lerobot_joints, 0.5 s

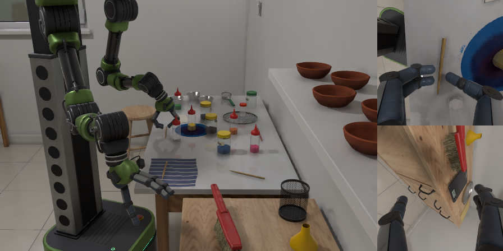R joints 42 31 80 0 -101 -35, 619 -628 144, 74 -16 -66, 66 -1 75, 126, tips 0 -75 146, 12 74 147, -12 74 147. L joints -27 -31 132 -30 -75 -129, 309 163 23, 0 -1 -100, 92 38 0, 17, tips 0 18 129, 12 -17 131, -12 -17 131. Torso joints 575. Base. Camera 1032 -1418 728, -33 87 -37, 94 35 -1
{"right_j1.pos": 41.5, "right_j2.pos": 31.4, "right_j3.pos": 79.7, "right_j4.pos": 0.4, "right_j5.pos": -100.7, "right_j6.pos": -34.6, "right_grip.pos": 100, "right_thumb_x.pos": 0.0, "right_thumb_y.pos": -74.9, "right_thumb_z.pos": 145.6, "right_index_x.pos": 11.5, "right_index_y.pos": 73.7, "right_index_z.pos": 146.7, "right_middle_x.pos": -11.5, "right_middle_y.pos": 73.7, "right_middle_z.pos": 146.7, "left_j1.pos": -27.1, "left_j2.pos": -31.1, "left_j3.pos": 132.4, "left_j4.pos": -30.3, "left_j5.pos": -74.6, "left_j6.pos": -129.1, "left_grip.pos": 14, "left_thumb_x.pos": 0.0, "left_thumb_y.pos": 17.6, "left_thumb_z.pos": 129.3, "left_index_x.pos": 11.5, "left_index_y.pos": -16.7, "left_index_z.pos": 130.8, "left_middle_x.pos": -11.5, "left_middle_y.pos": -16.7, "left_middle_z.pos": 130.7, "t1.pos": 575.3, "forward.pos": 0.0, "left.pos": 0.0, "turn_left.pos": 0.0}

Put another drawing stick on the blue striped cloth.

{"right_j1.pos": 41.5, "right_j2.pos": 31.4, "right_j3.pos": 79.7, "right_j4.pos": 0.4, "right_j5.pos": -100.7, "right_j6.pos": -34.6, "right_grip.pos": 100, "right_thumb_x.pos": 0.0, "right_thumb_y.pos": -74.8, "right_thumb_z.pos": 145.6, "right_index_x.pos": 11.5, "right_index_y.pos": 73.6, "right_index_z.pos": 146.8, "right_middle_x.pos": -11.5, "right_middle_y.pos": 73.6, "right_middle_z.pos": 146.8, "left_j1.pos": -26.8, "left_j2.pos": -31.3, "left_j3.pos": 130.9, "left_j4.pos": -30.5, "left_j5.pos": -73.0, "left_j6.pos": -128.5, "left_grip.pos": 10, "left_thumb_x.pos": 0.0, "left_thumb_y.pos": 15.6, "left_thumb_z.pos": 128.4, "left_index_x.pos": 11.5, "left_index_y.pos": -14.8, "left_index_z.pos": 129.8, "left_middle_x.pos": -11.5, "left_middle_y.pos": -14.7, "left_middle_z.pos": 129.7, "t1.pos": 575.3, "forward.pos": 0.0, "left.pos": 0.0, "turn_left.pos": 0.0}
